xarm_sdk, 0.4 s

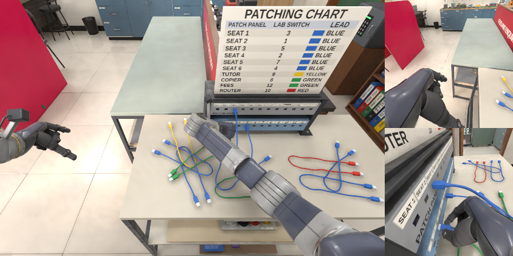R 664 -138 899, 65 -5 -76, -15 -99 -6, 1, tips 14 35 124, 16 57 126, 7 45 63, -10 43 56, -22 42 51. L 456 368 1061, 28 -45 -85, -85 -53 0, 72, tips 15 12 123, 15 -106 124, 6 -44 74, -10 -40 66, -21 -39 60. Base. Head 0 47. Camera 112 1 1495, 68 0 -73, 0 -100 0
right.set_servo_cartesian([664.3, -137.7, 898.6, -175.6, -40.5, -11.5])
right.set_gripper_position(7)
right.move_thumb(13.6, 35.4, 124.1)
right.move_index(16.5, 57.4, 126.0)
right.move_middle(6.6, 44.9, 62.9)
right.move_ring(-10.0, 43.1, 55.7)
right.move_little(-22.0, 42.3, 50.7)
left.set_servo_cartesian([455.7, 368.4, 1061.0, -179.9, -32.1, -58.0])
left.set_gripper_position(636)
left.move_thumb(15.1, 12.3, 123.0)
left.move_index(15.4, -105.5, 123.8)
left.move_middle(6.1, -43.6, 74.1)
left.move_ring(-10.1, -40.2, 66.5)
left.move_little(-21.3, -39.2, 60.0)
base.move(0.0, 0.0, 0.0)
head.move(0.0, 47.0)

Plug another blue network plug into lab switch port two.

right.set_servo_cartesian([676.2, -135.4, 898.6, -175.4, -40.6, -11.3])
right.set_gripper_position(0)
right.move_thumb(20.6, 73.5, 103.5)
right.move_index(24.5, 17.4, 100.0)
right.move_middle(6.6, 44.9, 63.0)
right.move_ring(-10.1, 43.2, 55.6)
right.move_little(-21.6, 42.4, 50.8)
left.set_servo_cartesian([456.2, 368.6, 1060.7, -179.9, -32.0, -58.0])
left.move_thumb(15.0, 12.0, 123.1)
left.move_index(15.4, -105.6, 123.9)
left.move_middle(6.1, -43.6, 74.0)
left.move_ring(-10.2, -40.2, 66.7)
left.move_little(-21.1, -39.2, 60.1)
head.move(-0.2, 46.9)
